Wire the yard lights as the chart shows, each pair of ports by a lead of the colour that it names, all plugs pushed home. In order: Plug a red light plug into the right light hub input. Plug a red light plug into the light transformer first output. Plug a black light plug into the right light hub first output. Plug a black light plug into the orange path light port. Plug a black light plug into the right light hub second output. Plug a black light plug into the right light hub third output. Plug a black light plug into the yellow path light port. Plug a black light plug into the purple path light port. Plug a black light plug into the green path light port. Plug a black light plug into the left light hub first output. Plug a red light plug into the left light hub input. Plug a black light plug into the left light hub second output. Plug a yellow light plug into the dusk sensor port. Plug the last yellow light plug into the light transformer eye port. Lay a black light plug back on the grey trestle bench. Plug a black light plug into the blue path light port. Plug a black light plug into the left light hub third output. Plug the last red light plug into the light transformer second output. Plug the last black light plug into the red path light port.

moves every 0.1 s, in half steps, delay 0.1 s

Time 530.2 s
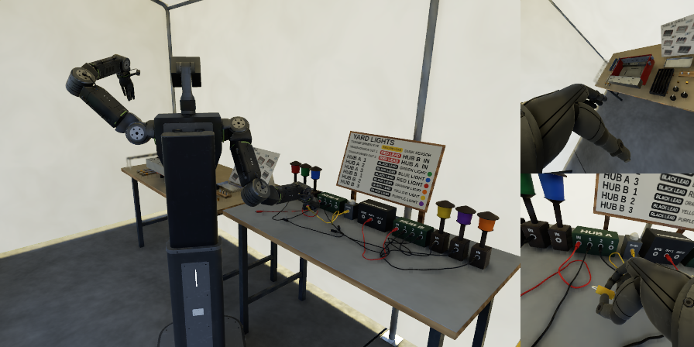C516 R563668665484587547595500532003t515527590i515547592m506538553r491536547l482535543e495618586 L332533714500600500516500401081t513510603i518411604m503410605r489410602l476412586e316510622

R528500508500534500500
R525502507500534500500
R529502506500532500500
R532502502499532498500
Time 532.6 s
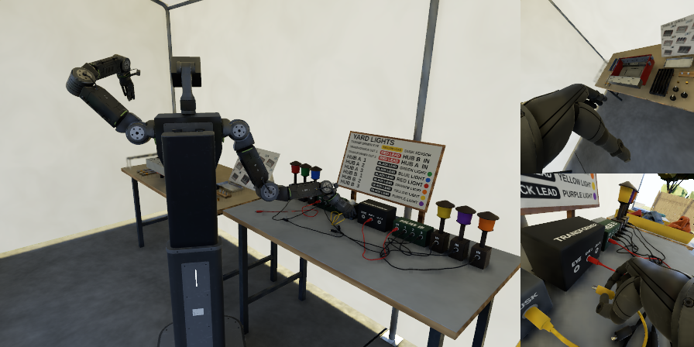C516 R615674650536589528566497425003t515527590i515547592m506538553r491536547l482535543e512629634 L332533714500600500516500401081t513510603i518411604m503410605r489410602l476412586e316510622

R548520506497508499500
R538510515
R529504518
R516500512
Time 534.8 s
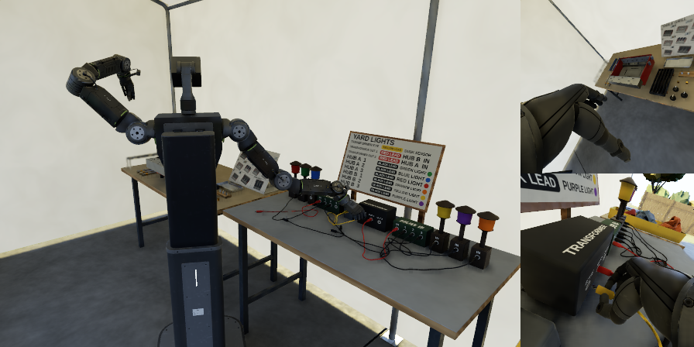C516 R626676653537590522560495420003t515527590i515547592m506537555r491536549l482534544e525621642 L332533714500600500516500401081t513510603i518411604m503410605r489410602l476412586e316510622

R501498502
R503498503
R503498503
R503498503
R505498503
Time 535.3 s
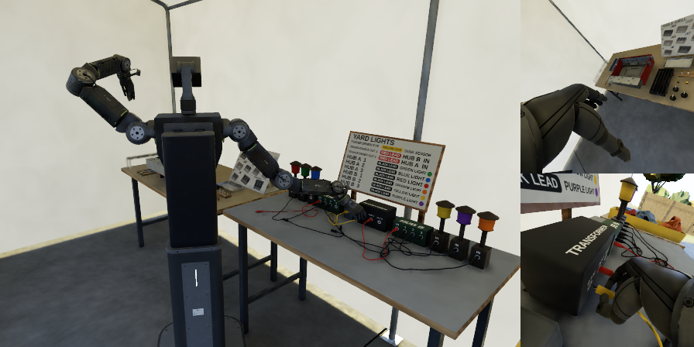C516 R626676654537590522560495420003t515527590i515547592m506537555r491536549l482534544e525620643 L332533714500600500516500401081t513510603i518411604m503410605r489410602l476412586e316510622

hold
R504496501
R504498501
R505498503
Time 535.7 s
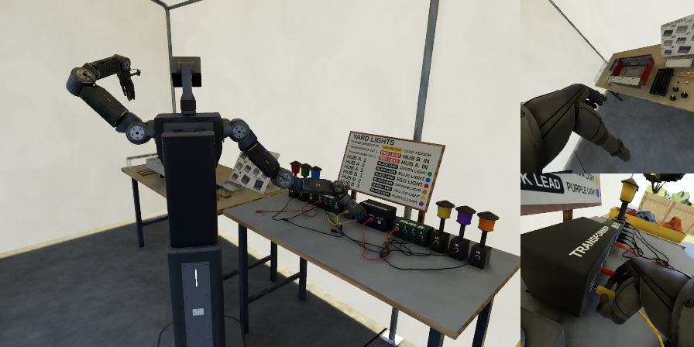C516 R627676654537590522560495420003t515527590i515547592m506537555r491536549l482534544e526619643 L332533714500600500516500401081t513510603i518411604m503410605r489410602l476412586e316510622

R505498503
R505498503i501496498m500500501r500499501l500500501
R507498502i501495497r500499500
R508498504t501504499m500501500r500500499l500501500
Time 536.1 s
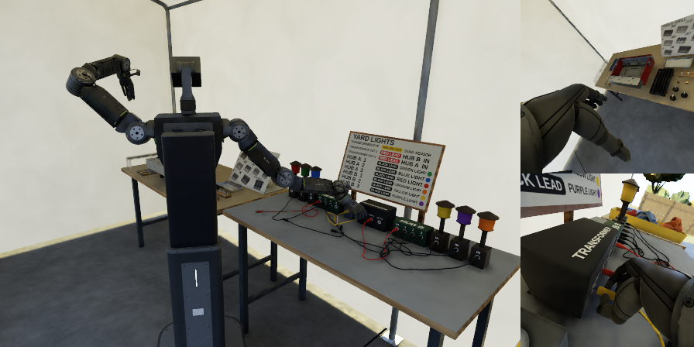C516 R628676655537590522560495420003t514527590i515547592m506537555r491535550l482534545e528618644 L332533714500600500516500401081t513510603i518411604m503410605r489410602l476412586e316510622

R508498504t501505498i501494497m500501498r500501498l500501499
R506498505t501506497i501494496l500501498
R506500505t502507497i502493496r500501498
Rm500500499
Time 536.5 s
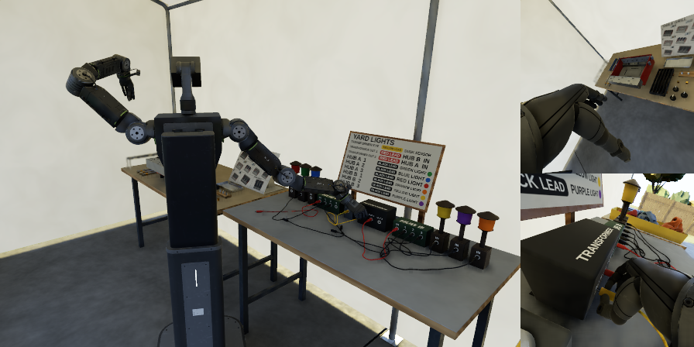C516 R629676656537590522560495420003t513527590i515547592m506538554r491536548l482535544e529617644 L332533714500600500516500401081t513510603i518411604m503410605r489410602l476412586e316510622

R505500503i501493496
R506500505
hold
R505498503
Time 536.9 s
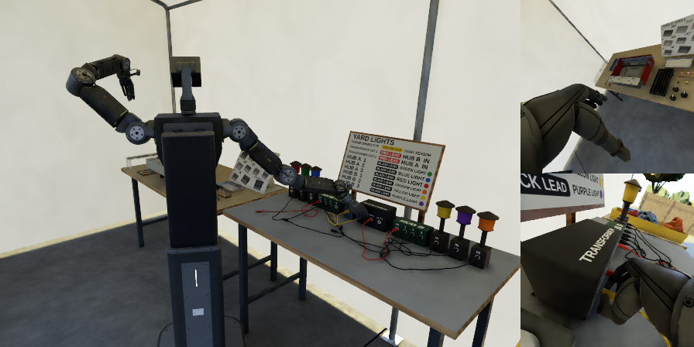C516 R629676656537590522560495420003t514526590i515547592m506538553r491536547l482535543e530616645 L332533714500600500516500401081t513510603i518411604m503410605r489410602l476412586e316510622

hold
hold
hold
R499498498t501505498i501495497
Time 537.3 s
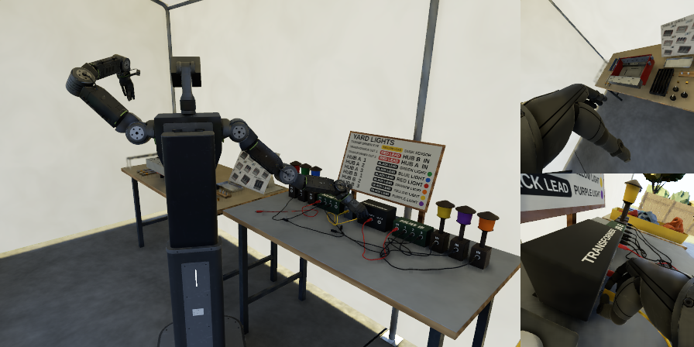C516 R630676657537590522560495420003t514526590i515547592m506538553r491536547l482535543e531615645 L332533714500600500516500401081t513510603i518411604m503410605r489410602l476412586e316510622

R499498496t500502499i500498499
Rt500499500i500501500
R497500497t500498500
R491502492t500498500i500503500
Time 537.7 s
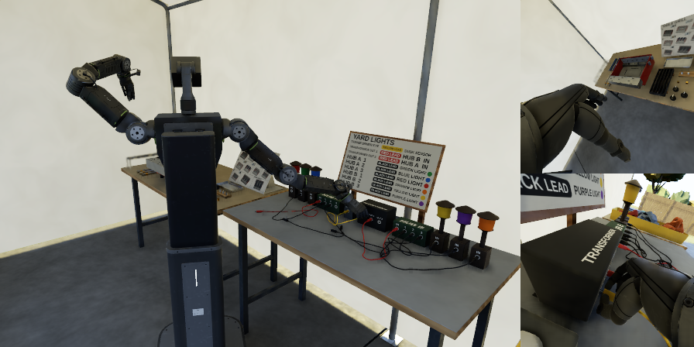C516 R630676657537590522560495420004t514526590i515548592m506538553r491536547l482535543e530615645 L332533715500600500516500401081t513510603i518411604m503410605r489410602l476412586e316510622

R483502485t500497500i500503500
R476502478t500495500i499507500m500500501r500499501l500499501
R473500475t500496500i499507500m500499504r500500503l500500502
R476502478t500499500m500498506r500499504l500499504
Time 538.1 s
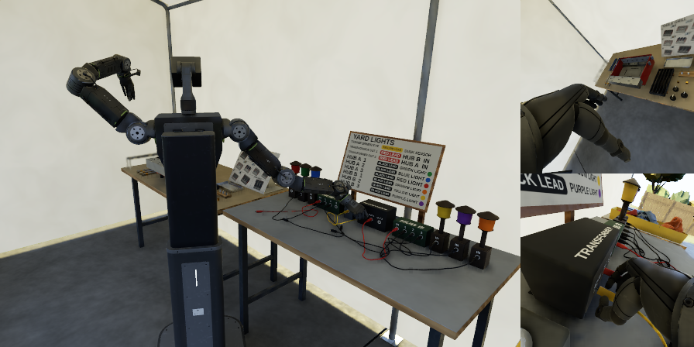C516 R628676655537590522560495420010t514522590i515552592m506538553r491536547l482535543e527619643 L332533715500600500516500401081t513510603i518411604m503410605r489410602l476412586e316510622

R483502485m500499506l500499502
R489502491m499500505r500498504l501498503
Rr500499504l501499503
Rm500500502r500499503l501499503
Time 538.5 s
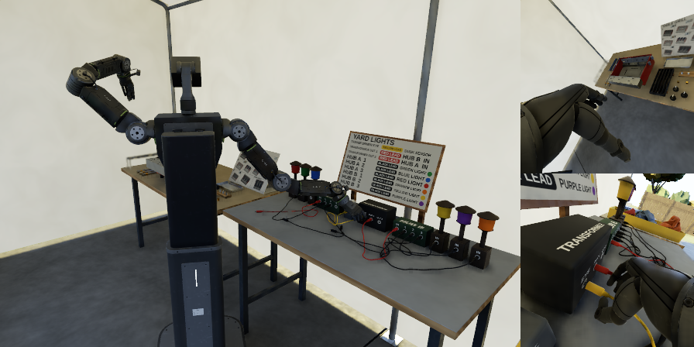C516 R624677652537590522560495420013t514521590i514557592m506536560r491535552l482533547e523622641 L332533714500600500516500401081t513510603i518411604m503410605r489410602l476412586e316510622

Rm500500501r500500502
Rl500500501
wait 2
Rt501505500i501495500
R499500496
Ri501495500
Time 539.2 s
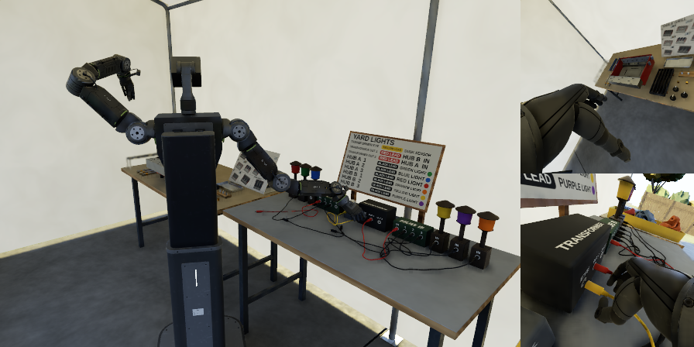C516 R624677652537590522560495420011t514522590i515556592m505536562r492534555l482533550e523623641 L332533714500600500516500401081t513510603i518411604m503410605r489410602l476412586e316510622

Ri500495500
Rt500502500i500495500
Rt500502500i500495500
Rt500503500i501495500
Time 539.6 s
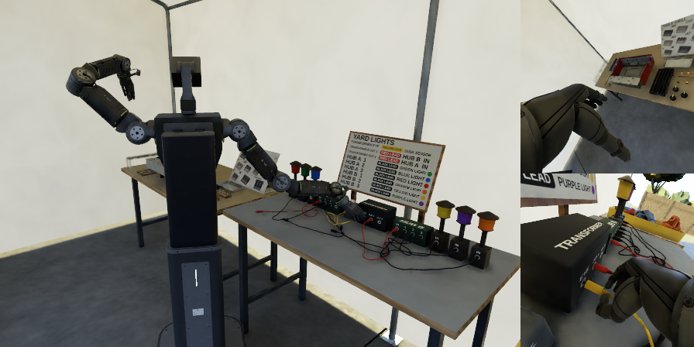C516 R624677652537590522560495420004t515526591i515549592m505536562r492534555l482533550e523623641 L332533714500600500516500401081t513510603i518411604m503410605r489410602l476412586e316510622

Rt500503500i501495500
Rt500502500i501496500
Rt500502498i500498498
Rt501507496i501493495m500500498r500500498l500500498
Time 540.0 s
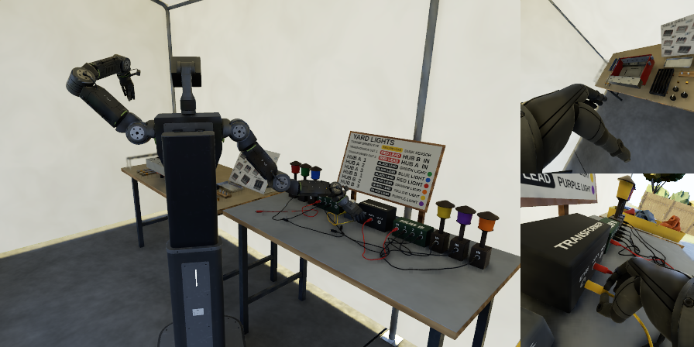C516 R624677652537590522560495420000t514528591i516545593m505536562r492534555l482533550e523623641 L332533714500600500516500401081t513510603i518411604m503410605r489410602l476412586e316510622

Rt501508496m500500497l501500498
Rr500500497
Rm500500497l501500498
Rr500500498
Rm500500497r500500498l500500498
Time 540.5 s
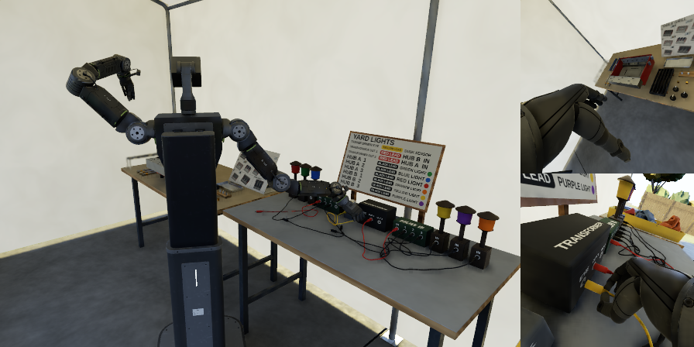C516 R624677652537590522560495420000t515529590i516544591m505537558r492534552l483533547e523623641 L332533714500600500516500401081t513510603i518411604m503410605r489410602l476412586e316510622

hold
Rm500500497r500500498l500500498
hold
Rm500500498r500500498l500501498
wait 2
Rt501506497i501495497m500501500
Rt500503499i500500499m500500503r500500502l500500501
Rt500498500i499507500m500500505r500501504l500499504
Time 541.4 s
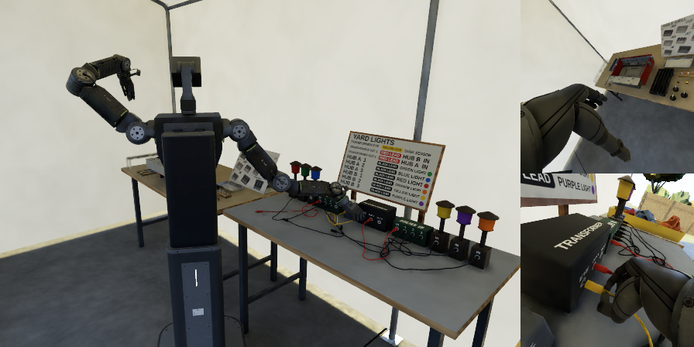C516 R624677652537590522560495420000t515529590i516544591m505537554r492534549l482534544e523623641 L332533714500600500516500401081t513510603i518411604m503410605r489410602l476412586e316510622

Rt500497500i499509500m500500505r500500504
Rt500496500i499508500m500500503
Rt500498500i499504500m500500502r500500502l500500501
Ri500501500m500500503r500500502l500500501
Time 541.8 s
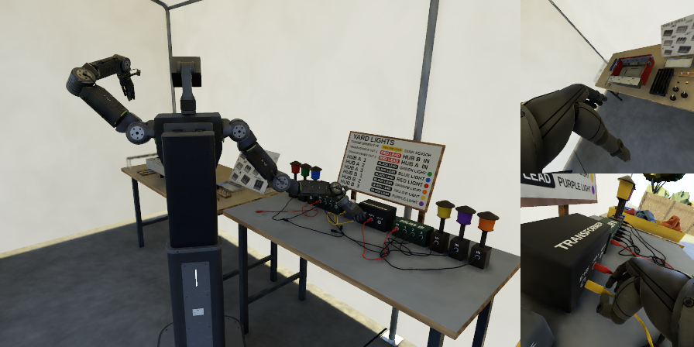C516 R624677652537590522560495420005t515527590i515552591m505537559r492534553l482533547e523623641 L332533714500600500516500401081t513510603i518411604m503410605r489410602l476412586e316510622

Rm500500503l500500501
R499498498r500500502l500500501
R497496499l500500502
R497494499
hold
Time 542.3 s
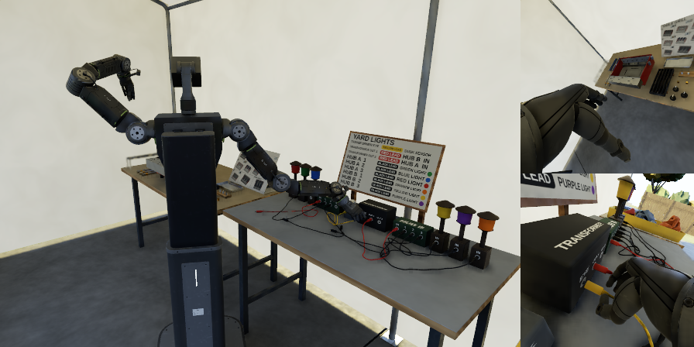C516 R624677652537590522560495420007t514526590i515554591m505537562r492534555l482533549e523623641 L332533714500600500516500401081t513510603i518411604m503410605r489410602l476412586e316510622

hold
hold
Rt500504500i500496500
hold
Ri500495500
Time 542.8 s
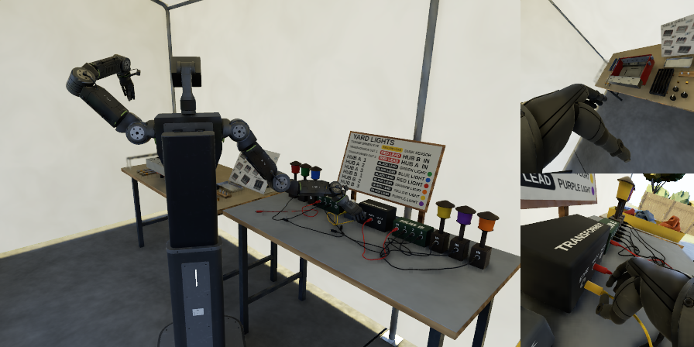C516 R624676652537590522560495420004t514528590i515552591m505537562r492534556l482533550e522623641 L332533714500600500516500401081t513510603i518411604m503410605r489410602l476412586e316510622

Rt500502500i500495500
Rt500502500i500495500
Rt500503500i500495500
Rt500503500i500495500
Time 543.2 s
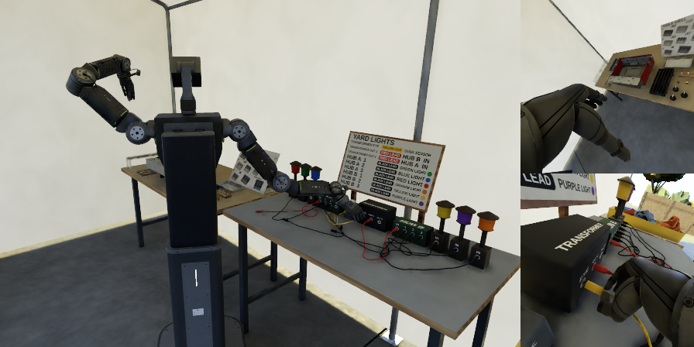C516 R624676652537590522560495420000t514530590i515547592m505537562r492534556l482533550e522623641 L332533714500600500516500401081t513510603i518411604m503410605r489410602l476412586e316510622

Rt500501499i500498499
Rt501505496i501495496m500500498r500500498l500501498
Rt502509494i502493493m500500497l501500498
Ri502493495r500500497l501500498
